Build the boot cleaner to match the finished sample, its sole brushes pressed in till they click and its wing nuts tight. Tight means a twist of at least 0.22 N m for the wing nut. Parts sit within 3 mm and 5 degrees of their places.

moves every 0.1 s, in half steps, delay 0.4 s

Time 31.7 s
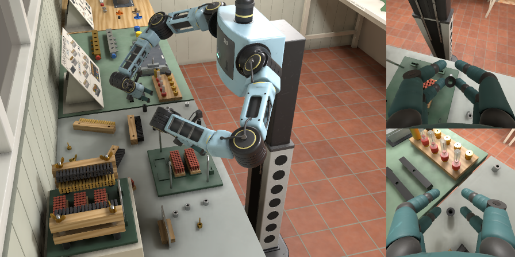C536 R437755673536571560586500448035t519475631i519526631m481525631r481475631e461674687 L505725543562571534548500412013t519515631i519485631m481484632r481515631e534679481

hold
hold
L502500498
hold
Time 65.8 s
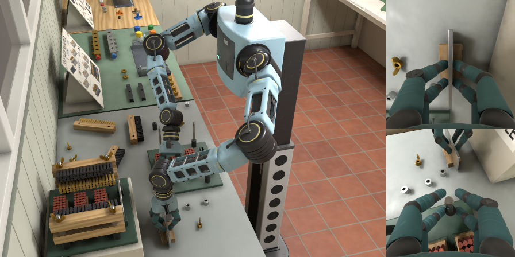C536 R474757534498571429400500502013t519485631i519515631m481515631r481485631e459677636 L471763487500600500403500477004t519509631i519490631m481490631r481510631e538671478

L500438504i500532478m500532478r500469478
R500500504m500490496 L500450502i500532478
Lr500470479
hold
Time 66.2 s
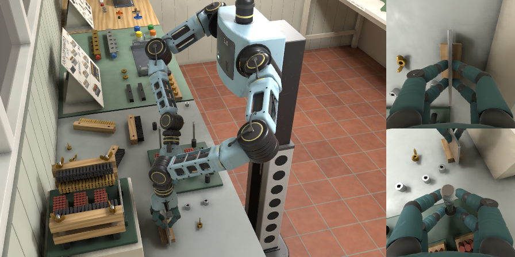C536 R474761534498571429400500502013t519485631i519515631m481515631r481485631e461682637 L472759487500600500403500477000t519507630i519491631m481491631r481508631e539670477

L502494504
L502496504
hold
Rt500492500i500509500m500500497r500503497 L502486504
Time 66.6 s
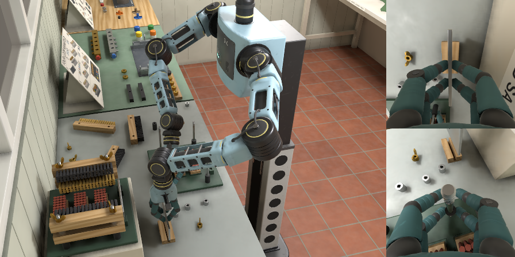C536 R474761534498571429400500503013t519485631i519515631m481515631r481485631e461682637 L471752487499600500403499477000t519507630i519491631m481492631r481507631e541667476

Rt500489500i500511499m500504497r500499497 L502454504
R502496508t500491500i500509500m500505498r500498498 L500414508
R502488514i500505500m500506500r500497499 L496376516
R502476524m500507502r500496500 L494354528e508462494
R504458542500500500500m500506502r500494501 L490346546e496464496
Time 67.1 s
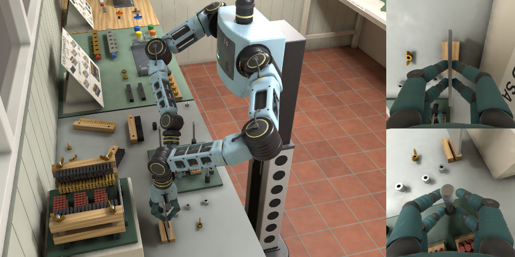C536 R474761534498571429400500503021t519481631i519518631m481516630r481484630e461682637 L471751487500600500403500477000t519507630i519491631m481492631r481507631e541667476

R502440562m500504502r500494502 L488354570
R502422582 L488380604
R500412598 L493414634
R495404614e475430618 L505460654500500498500
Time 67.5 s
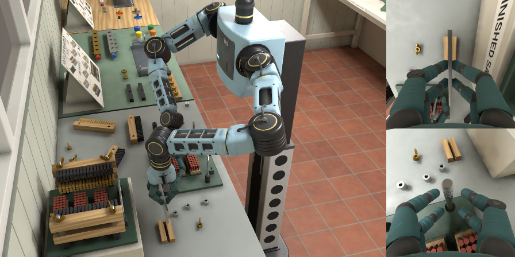C536 R473759536498571429400500503034t519474631i519525631m481522630r481480629e460681639 L471731489499600500403499476000t519507630i519491631m481492631r481507631e545662475

R489402624e489430630 L521500662
R481408632e503420636 L539532660
R473422636e521422644 L551552654
R463444642502502500500e541432646 L563566644
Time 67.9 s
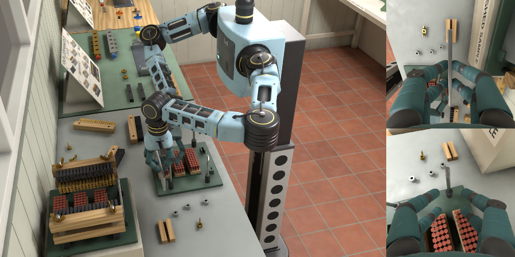C536 R473746550498571429400499503035t519474631i519525631m481525631r481475631e455674652 L468713506499600500403499477000t519507630i519491631m481492631r481507631e540658475

R455468646502504498500e561446648 L573574636
R447500646500508498500e577474636 L583578630
R445526644500512498500e589496626 L589580622
R447550640500516500500e596520608 L597580616
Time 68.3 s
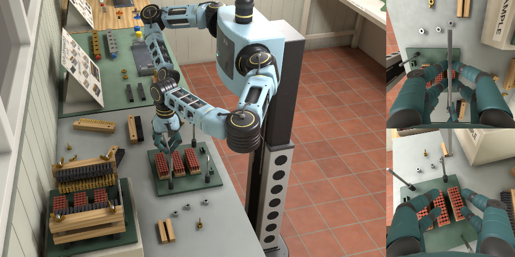C536 R469731572497571429400499503035t519474631i519525631m481525631r481475631e454662675 L474719532500600499403500476000t519507630i519491631m481492631r481507631e529662478

R451566638500518500500e598532590 L602578606
R459580636500520500500e592532572 L600572590t500481489m500532477
R465584632502522500500e580522556 L588564572
R475580620502520500500e564518538 L568552552
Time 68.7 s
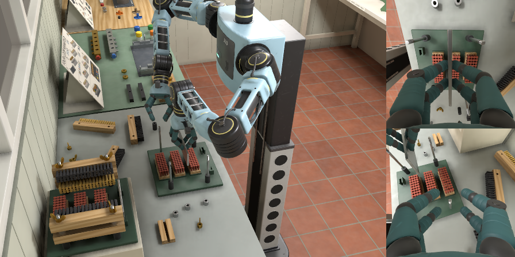C536 R460731596494571430400500508035t519474631i519525631m481525631r481475631e466656700 L487732554500600499403500476000t519507630i519491631m481492631r481507631e520672484

R484570600502518502500 L548538532
R490556574502514502500 L526520516
R496542548502510502500
R498524526
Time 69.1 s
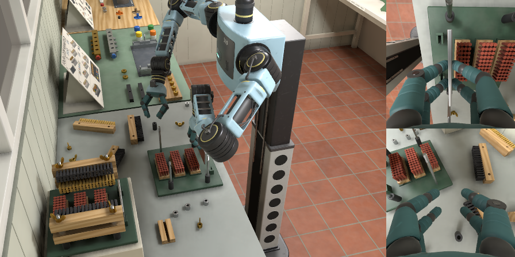C536 R452744619486570430402500520035t519474631i519525631m481525631r481475631e482661714 L503745569500600499403500476000t519507630i519491631m481492631r481507631e514684493

L504498498
R502502504
hold
hold
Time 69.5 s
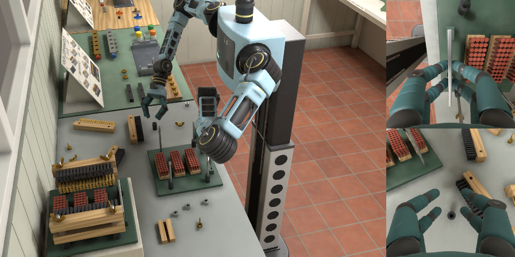C536 R450754630481571432404500527035t519474631i519525631m481525631r481475631e488663717 L507749573500600500403500476000t519507630i519491631m481492631r481507631e513689497

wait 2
R502498498 L502498498
R504498494 L502498496
L502498494
hold
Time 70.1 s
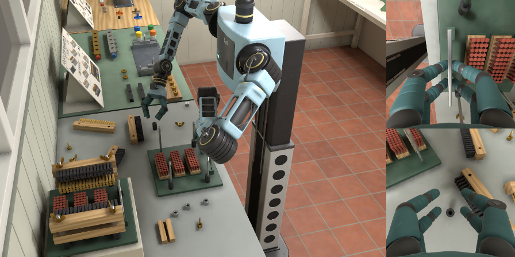C536 R450755632480571432404500528035t519474631i519525631m481525631r481475631e488663717 L507749573500600500403500476000t519507630i519491631m481492631r481507631e513689497

hold
hold
hold
R504516500 L504510502506500502500
